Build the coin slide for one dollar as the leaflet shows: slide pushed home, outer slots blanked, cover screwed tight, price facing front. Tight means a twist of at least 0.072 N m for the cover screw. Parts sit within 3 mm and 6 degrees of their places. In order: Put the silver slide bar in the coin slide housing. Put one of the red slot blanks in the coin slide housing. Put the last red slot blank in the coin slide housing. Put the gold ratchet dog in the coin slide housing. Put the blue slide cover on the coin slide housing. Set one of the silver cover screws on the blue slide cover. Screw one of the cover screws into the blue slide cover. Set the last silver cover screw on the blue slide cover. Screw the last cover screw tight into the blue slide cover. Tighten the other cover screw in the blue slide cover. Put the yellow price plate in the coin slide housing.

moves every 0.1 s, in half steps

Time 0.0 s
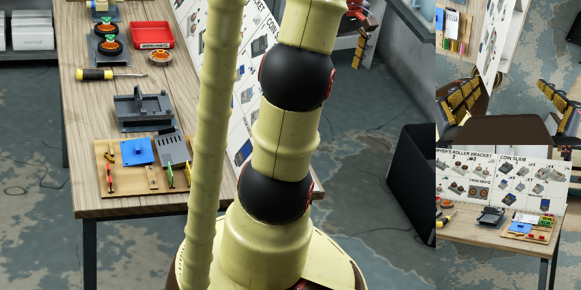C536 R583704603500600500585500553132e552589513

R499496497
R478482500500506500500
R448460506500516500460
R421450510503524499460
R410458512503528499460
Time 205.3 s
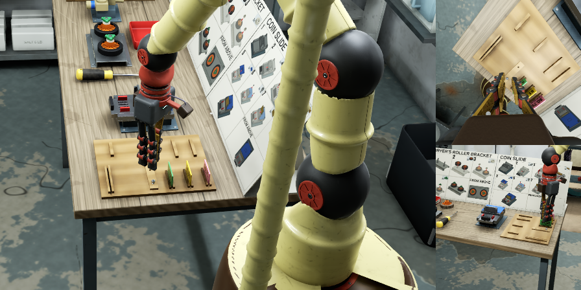C536 R486756581499600500549501587017e526608533

hold
hold
R497508498501484498500
R497512493501468498500
R497516491498460499500
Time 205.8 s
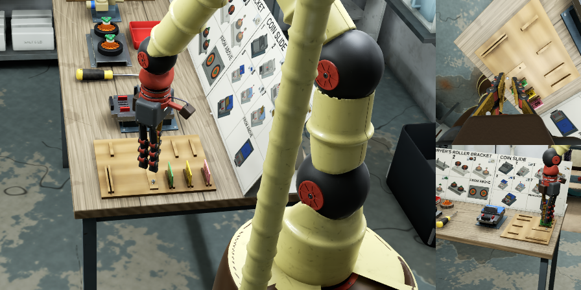C536 R486757580500600500536500593017e526608533

R497518491498460499500
R496520492500460500500
R496520495500460500500
R497518498500460500500
R497518501500460500500
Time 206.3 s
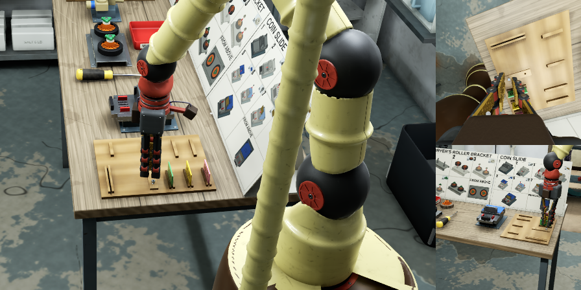C536 R486762578500600500501500600017e524610534

R496518502500460500500
R496518502500462500500
R494518501500474500500
R496518499500488500500
hold
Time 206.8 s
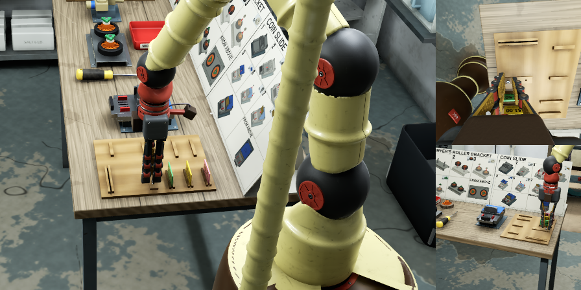C536 R486765578500600500478500597017e522612536

hold
hold
hold
R497508501500500500497
R497512501
R497514501
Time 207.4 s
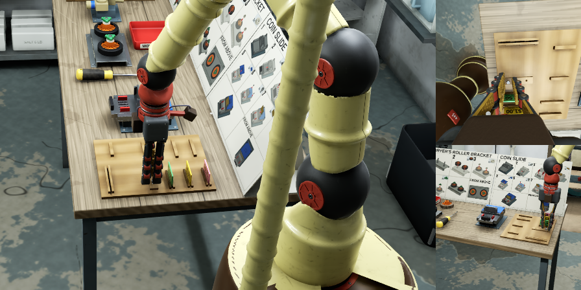C536 R486766578500600500478500597017e522612536

R496512502
R497512501
R497510501
R496508499
hold
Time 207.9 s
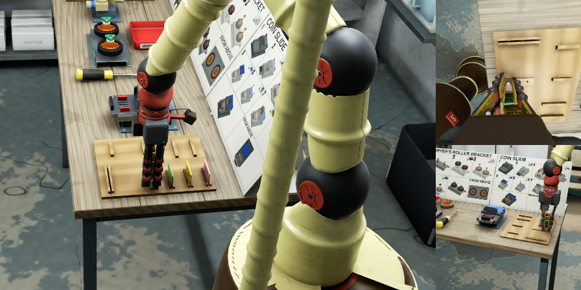C536 R486768578500600500478500598014e521613537

hold
hold
R497504501498500499493
hold
hold
hold
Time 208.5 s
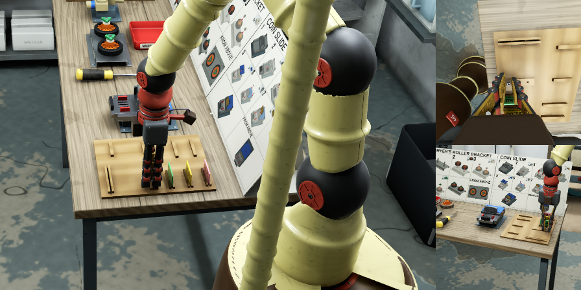C536 R486768578500600499478501598013e521614537

hold
hold
hold
hold
R496502502500500500497
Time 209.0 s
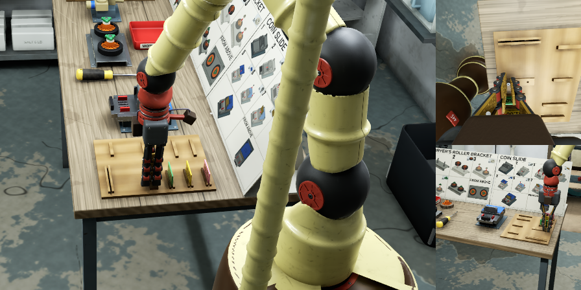C536 R486768578500600499478501598008e521614537

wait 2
R497504501
hold
R497502501
R497500501
R497498501
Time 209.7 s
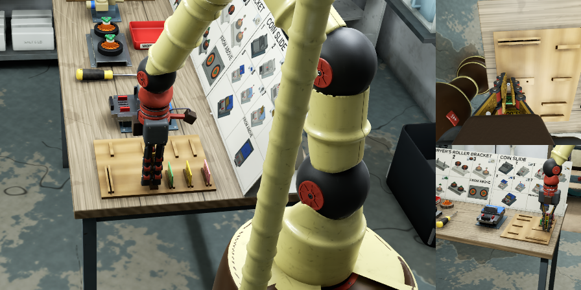C536 R486768578500600499478501598007e521613537

R499496502
R499494502
R497494501
R494494501
R496494502
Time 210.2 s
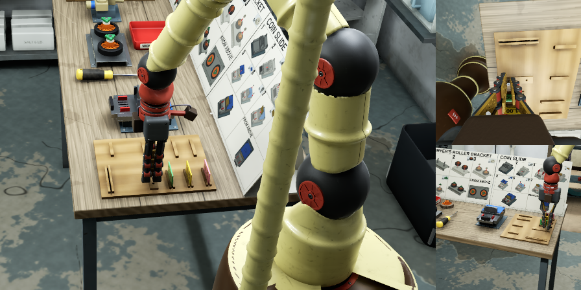C536 R486765578500600499478500598007e522612536

R497496501
R497500501
hold
hold
R497492505501486498500
R496480509500472500500
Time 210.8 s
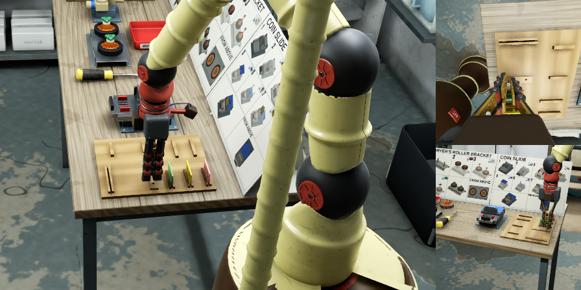C536 R486764579500600500475500597007e523611535

R494472516500466500500
R494474520498466499500
R492474526500466500500
R493476532500466500500
R495478540501468498500
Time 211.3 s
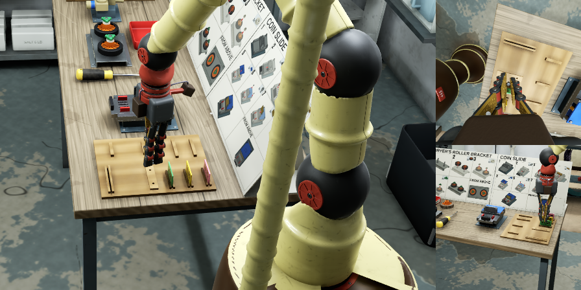C536 R485756584500600500446500584007e526609535

R494480549499468497500
R496480564500466500500
R497478577500466500500
R499478588500466500500
R497480594501466498500
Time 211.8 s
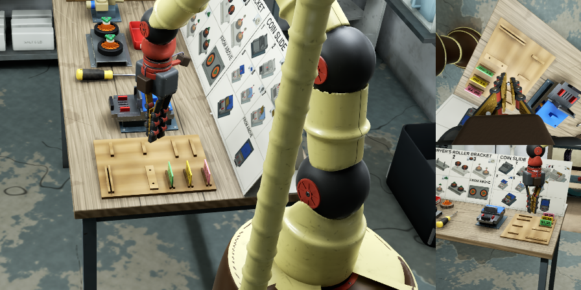C536 R485750601500600499424500565007e526610542

R499484595501466498500
R497486594502466501500
R499494588502466501500
R501498585503468499500
R502502583501468498500
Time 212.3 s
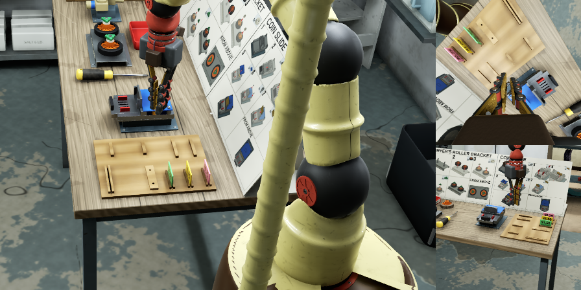C536 R486746624500600500408500539007e525616553

R502500588500466500500
R502502588500466500500
R503500589503466499500
R502500583503466499500
R501500578502466501500
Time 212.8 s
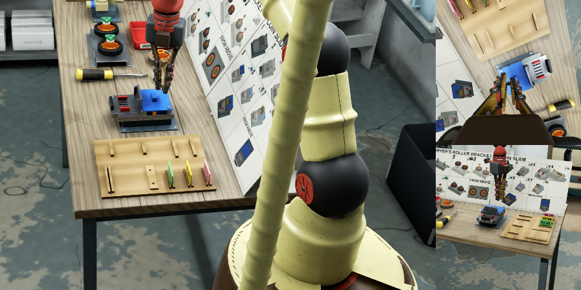C536 R488745646501600500400501509007e525625566

R500502565502468501500
R500504550503468499500
R499508533501466498500
R496512521500468500500
R496520514500480500500
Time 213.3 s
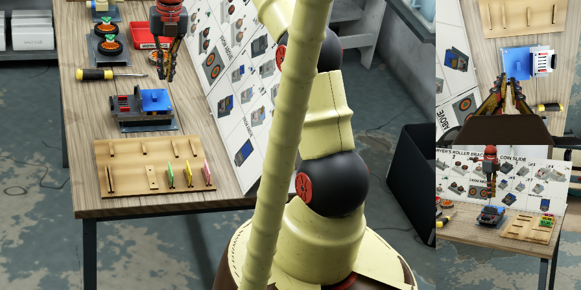C536 R488746658500600500402500479007e524632573

R495524511
R497518508
R498508503502500501500
hold
hold
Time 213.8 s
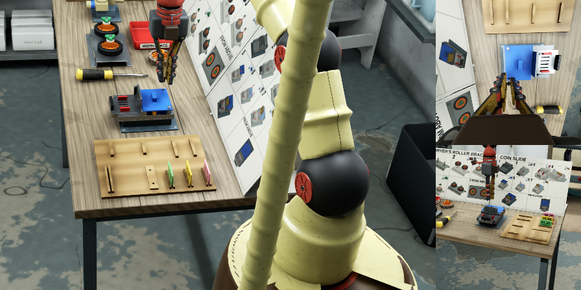C536 R488749659500600500403500476007e524634574

hold
hold
R496510502
R497516501
R497520501
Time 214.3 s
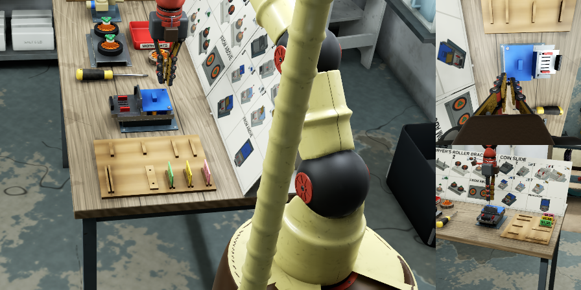C536 R488750659500600500403500476007e524635575

R497518501
R496518502
R496518502
R496518502
R496516502
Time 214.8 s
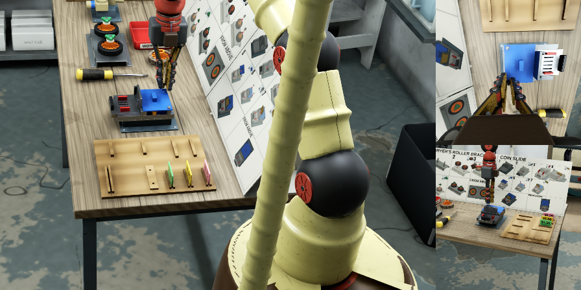C536 R488754660500600500403500476007e523637576

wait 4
R497504501
hold
hold
hold
R496506499
hold
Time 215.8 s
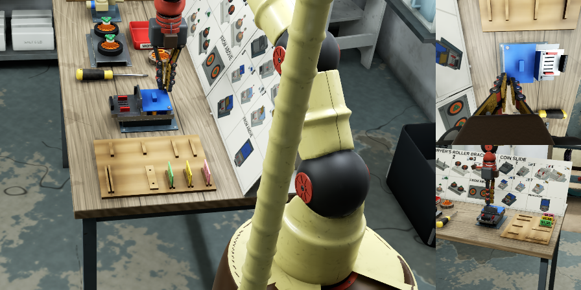C536 R488755660500600501403500476007e523637576

hold
hold
hold
R499504502
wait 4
R497504501
R497506501
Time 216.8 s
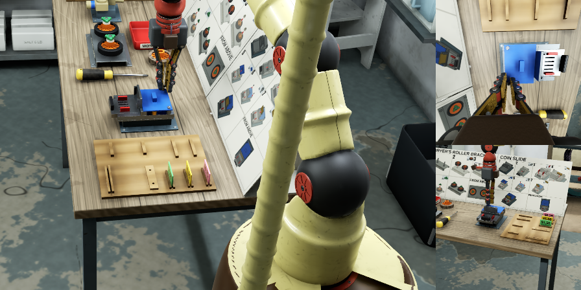C536 R488755660500600501403500476007e523637576

hold
R497508501
hold
hold
R496506502
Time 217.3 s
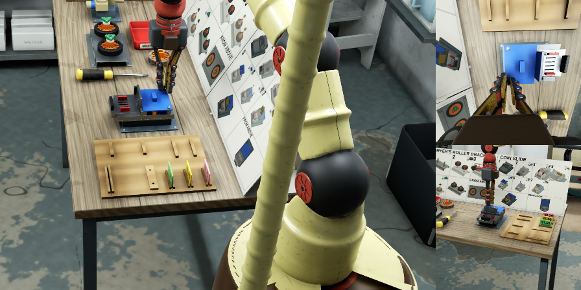C536 R488756660500600500403500476007e523637576

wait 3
R496504499
hold
hold
R497506501
hold
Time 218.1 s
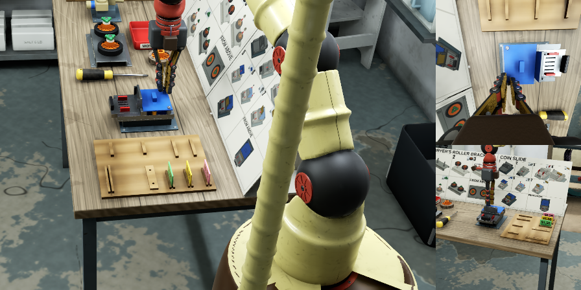C536 R488756660500600501403500476007e523638576

R497508501
hold
hold
R496504502
hold
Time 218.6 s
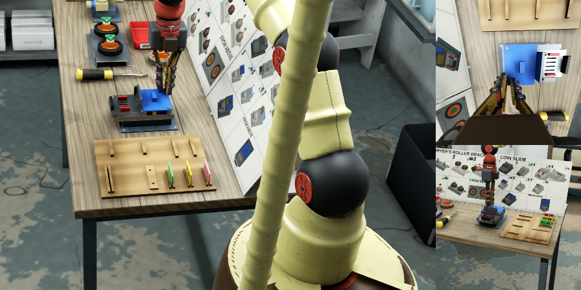C536 R488757659500600500403500476007e523638576

hold
R494504501500516500500
R494504501500530500500
R494504501500538500500
R494504501500538500500
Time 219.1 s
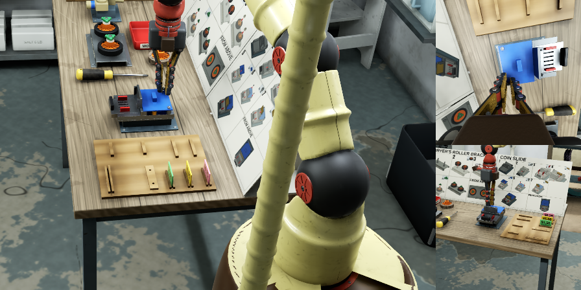C536 R488757659500600500400500493007e523638576

R493504503500538500500
R493504503500540500500
R493506503500540500500
R493506503500538500500
R493506503500538500500
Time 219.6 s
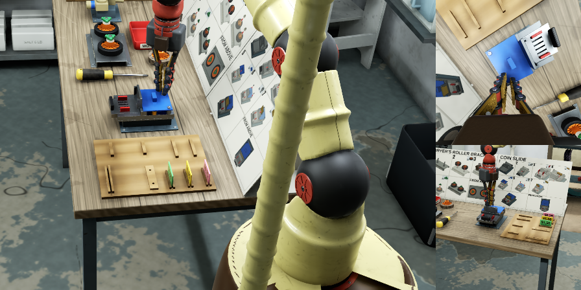C536 R487757660500600500404500528007e522639577

R493506503500538500500
R493506503500538500500
R495506504500538500500
R495506504500538500500
R495504504500538500500
